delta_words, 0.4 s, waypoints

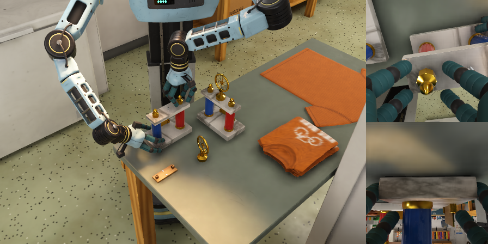R -112 954 963, 60 62 51, -64 0 76, 91, tips 19 -52 130, 19 55 131, -19 42 132, -19 -41 132. L -12 825 1034, 0 100 0, -86 0 -51, 32, tips 18 24 131, 19 -24 131, -19 -24 131, -19 24 131. Base. Camera 985, 0 67 74, 100 0 0

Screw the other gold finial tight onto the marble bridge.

R right 1 tipaway 0 close 16t500511501i500481501m500496500r500503500 L right 0 ccw 58 open 1i500499500m500500500r500499500 B500500500
